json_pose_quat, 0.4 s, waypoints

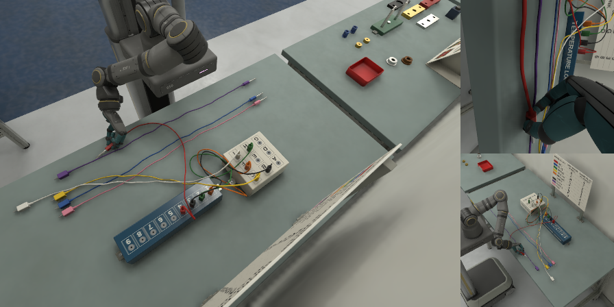R 269 -332 10, 16 -68 -71, 97 24 0, 1, tips 12 30 103, 13 51 104, 6 37 57. Base. Camera 804 -329 747, -33 36 -87, 62 78 10
{"arm": {"position": [0.269, -0.332, 0.010], "rotation": [0.298, 0.571, 0.727, -0.236], "gripper": 0.001, "thumb": [0.012, 0.030, 0.103], "index": [0.013, 0.051, 0.104], "middle": [0.006, 0.037, 0.057]}, "base": [0.000, 0.000, 0.000]}

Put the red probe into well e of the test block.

{"arm": {"position": [0.269, -0.333, 0.018], "rotation": [0.297, 0.571, 0.728, -0.236], "gripper": 0.000, "thumb": [0.014, 0.042, 0.098], "index": [0.016, 0.038, 0.099], "middle": [0.006, 0.037, 0.053]}}
